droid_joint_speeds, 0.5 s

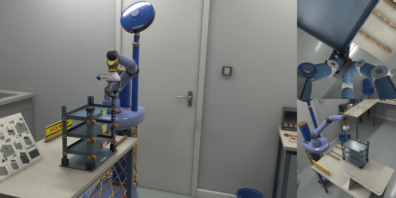R joints -65 55 -96 67 63 105 170, 525 240 360, 6 7 -100, -100 -6 -6, 2, tips 0 -13 145, 5 5 144, -5 5 145. Torso joints 588. Base. Camera 2270 1067 738, -93 -32 -20, -33 94 3

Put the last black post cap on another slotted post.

[-0.01, 0.01, 0.00, 0.02, 0.00, -0.01, -0.01, 0.77, 0.000, 0.000, 0.000, 0.000, 0.000, 0.000, 0.000, 0.000, 0.000, 0.000, 0.000, 0.000, 0.000]
